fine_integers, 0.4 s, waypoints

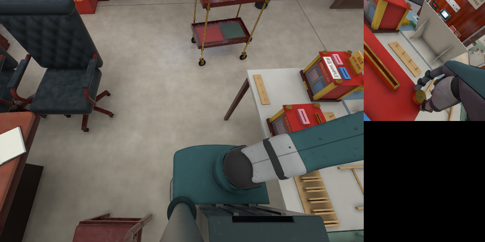R 188 -549 1004, -2 0 -100, 23 -97 -1, 0, tips 0 36 124, 30 58 125, 7 44 70. Base. Head 0 66. Camera -1 173 1716, 41 0 -91, 0 -100 0
18791,-54885,100441,-31170,-3589,302,13,31,3608,12418,2965,5849,12513,671,4394,7004,0,0,0,-15,11509

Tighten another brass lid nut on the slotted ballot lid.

18797,-54883,100457,-31170,-3601,287,0,1469,4376,12230,2220,4836,12133,670,4391,6925,-1,0,-1,-21,11504
